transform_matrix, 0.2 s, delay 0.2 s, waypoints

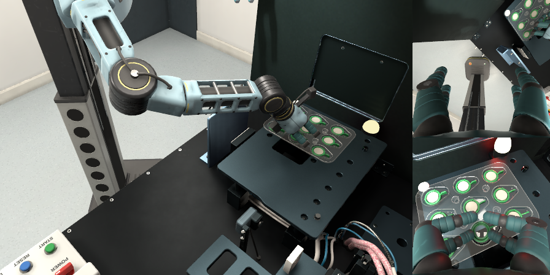R 615 -343 155, 58 24 -77, 38 -92 0, 6, tips 19 -12 106, 19 10 105, -19 18 110, -19 -19 110. L 453 -64 443, 0 0 -100, 0 -100 0, 112, tips 19 66 131, 19 -66 131, -19 -66 131, -19 66 131. Camera 329 -1003 786, 2 72 -70, 100 -3 -1
right matrix: 0.715 0.384 0.585 0.615 0.299 -0.924 0.241 -0.343 0.632 0.002 -0.775 0.155; gripper: 0.006; thumb: 0.019 -0.012 0.106; index: 0.019 0.010 0.105; middle: -0.019 0.018 0.110; ring: -0.019 -0.019 0.110
left matrix: 1.000 0.000 -0.002 0.453 0.000 -1.000 0.002 -0.064 -0.002 -0.002 -1.000 0.443; gripper: 0.112; thumb: 0.019 0.066 0.131; index: 0.019 -0.066 0.131; middle: -0.019 -0.066 0.131; ring: -0.019 0.066 0.131

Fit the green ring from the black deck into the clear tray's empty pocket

right matrix: 0.715 0.382 0.585 0.615 0.298 -0.924 0.239 -0.344 0.632 0.003 -0.775 0.150; gripper: 0.032; thumb: 0.019 -0.025 0.111; index: 0.019 0.026 0.111; middle: -0.019 0.025 0.110; ring: -0.019 -0.025 0.110
left matrix: 1.000 0.000 -0.001 0.453 0.000 -1.000 0.001 -0.064 -0.001 -0.001 -1.000 0.443
